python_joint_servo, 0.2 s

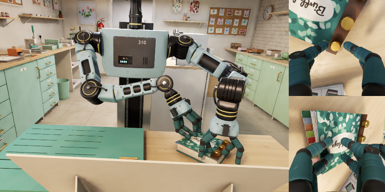R joints 44 -10 -75 88 20 -71 33, 390 248 59, 39 51 -76, 46 61 64, 14, tips 19 -15 131, 19 15 131, -19 15 131, -19 -15 131. L joints 54 49 -53 88 -113 97 104, 515 302 56, 1 0 -100, 27 96 0, 27, tips 19 20 131, 19 -24 131, -19 -56 131, -19 56 131. Torso joints 684. Base. Camera 1062 40 441, -94 2 -33, 0 100 4
right.servo_j([0.760, -0.177, -1.317, 1.535, 0.352, -1.245, 0.569])
right.gripper.move(0.014)
right.move_thumb(0.019, -0.015, 0.131)
right.move_index(0.019, 0.015, 0.131)
right.move_middle(-0.019, 0.015, 0.131)
right.move_ring(-0.019, -0.015, 0.131)
left.servo_j([0.939, 0.862, -0.919, 1.540, -1.979, 1.689, 1.820])
left.gripper.move(0.027)
left.move_thumb(0.019, 0.020, 0.131)
left.move_index(0.019, -0.024, 0.131)
left.move_middle(-0.019, -0.056, 0.131)
left.move_ring(-0.019, 0.056, 0.131)
torso.move(0.684)
base.move(0.000, 0.000, 0.000)

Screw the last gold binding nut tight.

right.servo_j([0.753, -0.179, -1.326, 1.509, 0.345, -1.228, 0.571])
right.gripper.move(0.027)
right.move_thumb(0.019, -0.028, 0.135)
right.move_middle(-0.019, 0.014, 0.131)
right.move_ring(-0.019, -0.035, 0.134)
left.servo_j([0.941, 0.859, -0.919, 1.532, -1.979, 1.690, 1.816])
left.gripper.move(0.024)
left.move_thumb(0.019, 0.016, 0.131)
left.move_index(0.019, -0.020, 0.131)
torso.move(0.683)
